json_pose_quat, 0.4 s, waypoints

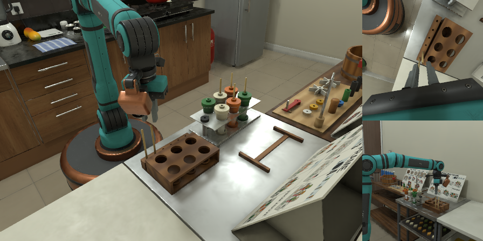R 588 -295 176, 0 0 -100, 94 34 0, 20. Camera 997 -751 570, -46 69 -56, 85 52 -5
{"arm": {"position": [0.588, -0.295, 0.176], "rotation": [0.001, -0.574, -0.819, 0.001], "gripper": 0.020}}

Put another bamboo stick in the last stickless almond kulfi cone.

{"arm": {"position": [0.587, -0.295, 0.133]}}
